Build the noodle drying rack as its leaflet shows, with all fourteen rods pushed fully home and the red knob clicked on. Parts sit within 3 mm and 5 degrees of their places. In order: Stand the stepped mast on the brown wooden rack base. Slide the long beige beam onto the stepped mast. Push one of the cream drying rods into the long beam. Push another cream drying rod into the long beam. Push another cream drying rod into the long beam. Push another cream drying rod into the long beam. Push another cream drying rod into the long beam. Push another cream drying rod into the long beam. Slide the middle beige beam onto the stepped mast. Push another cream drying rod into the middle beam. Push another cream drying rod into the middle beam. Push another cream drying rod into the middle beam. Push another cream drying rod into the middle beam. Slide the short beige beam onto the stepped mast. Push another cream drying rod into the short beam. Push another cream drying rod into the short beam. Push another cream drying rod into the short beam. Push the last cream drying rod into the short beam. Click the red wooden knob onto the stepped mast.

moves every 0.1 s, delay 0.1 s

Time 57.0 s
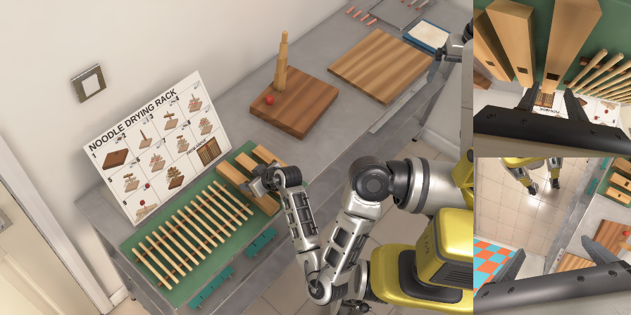C555 R634707449500600500401500517110e696684431 L507798435454576545430500429049e554779345

L501520499
L501522500
L501520501
L500515501
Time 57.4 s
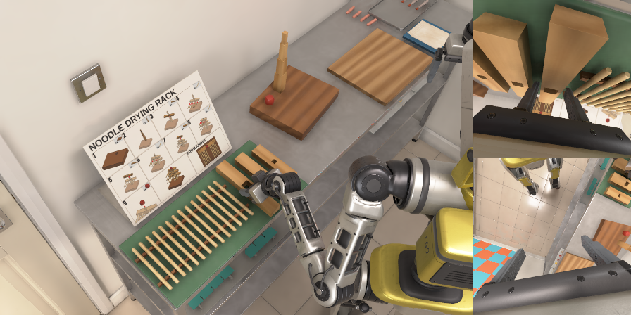C555 R634707449500600500401500517110e696684431 L508807435454577545430500429049e558780345

L500509500
hold
hold
L500499500500500500460
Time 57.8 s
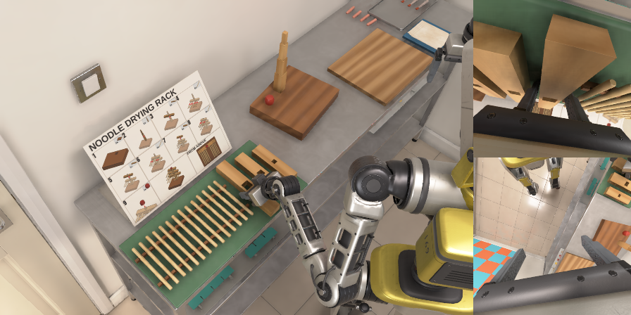C555 R634707449500600500401500517110e696684431 L508810435454577545430500429049e560780345

L500499500500500500460
L500500500500500500460
L500500500500500500490
L500498500500500500490
L500486501500500500490
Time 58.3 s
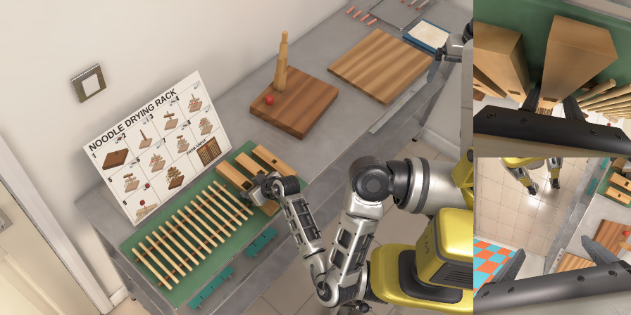C555 R634707449500600500401500517110e696684431 L508810435454577545430500429040e560780345

L500472503
L501463512500502500500
L501459522499504501500
L503459533499505502500
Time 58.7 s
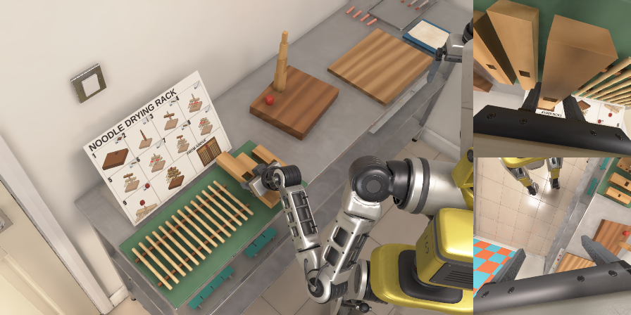C555 R634707449500600500401500517110e696684431 L508798438455577546429500430040e555781347

L504461540499506503500
L504462544499507503500
L503462544499508503500
L505461543499509502500
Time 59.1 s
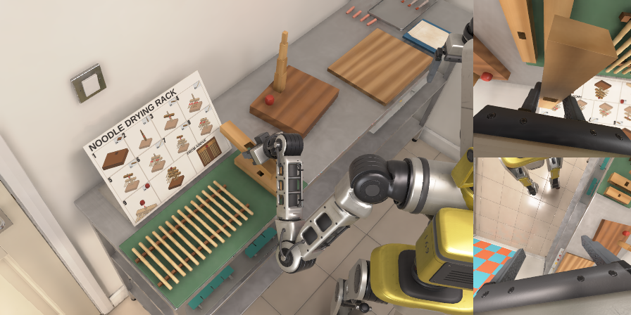C555 R634707449500600500401500517110e696684431 L510780458457576549422495438040e533781373

L507460542499509501500e466479554
L509458541500511499500e470474552
L511456540500513498500e469465545
L514456538500515496500e466453535
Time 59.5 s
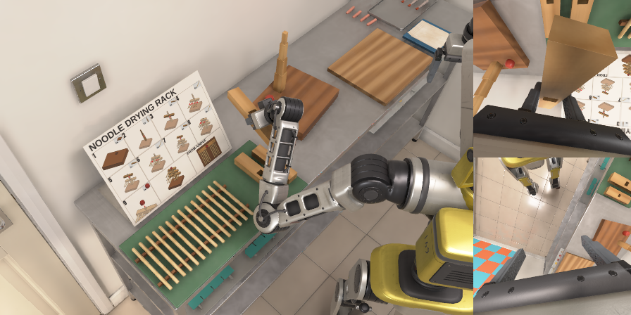C555 R634707449500600500401500517110e696684431 L513764473464577553414495449040e523773390

L517457536500516495500e467447527
L518457534501517493500e474447523
L518457532501518493500e483452523
L517462530501517494500e489457520
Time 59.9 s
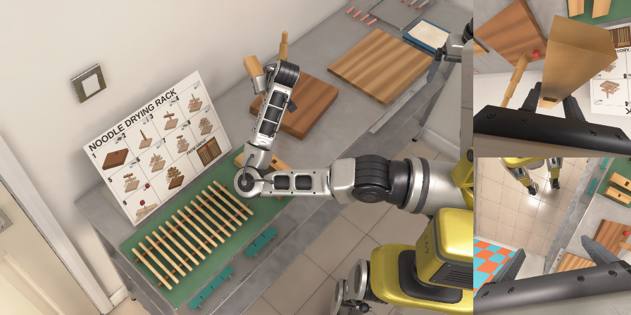C555 R634707449500600500401500517110e696684431 L519746488483579558404502471040e510752404

L515469528501516495500e493463516
L513475528501515496500e498470517
L512480529502515497500e507487525
L512484532502516498500e516500535
